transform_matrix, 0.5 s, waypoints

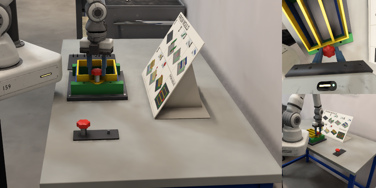R 247 282 100, 0 0 -100, 84 54 0, 39. Base. Camera 1418 -800 693, -61 69 -39, 74 67 2
matrix: -0.545 0.839 0.000 0.247 0.839 0.545 0.002 0.282 0.002 0.001 -1.000 0.100; gripper: 0.039
base: 0.000 0.000 0.000

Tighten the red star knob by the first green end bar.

matrix: 0.553 0.833 0.007 0.248 0.833 -0.553 -0.013 0.282 -0.007 0.013 -1.000 0.099; gripper: 0.000
